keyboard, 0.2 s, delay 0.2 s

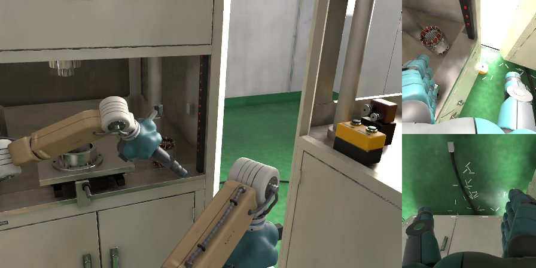R 105 585 584, 0 100 0, -41 0 91, 156, tips 0 -96 181, 43 93 184, 14 93 184, -14 93 184, -43 93 184. L -116 501 1048, 34 72 60, 77 15 -62, 156, tips 0 97 180, 43 -93 183, 14 -93 183, -14 -93 183, -43 -93 183. Camera 636, 1 37 93, 100 -4 0

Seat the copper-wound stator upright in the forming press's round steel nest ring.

L> a2 r2 w17 q1 j1 x18 thumb 0 -7 0 index 0 8 0 middle 0 8 0 ring 0 8 0 little 0 8 0
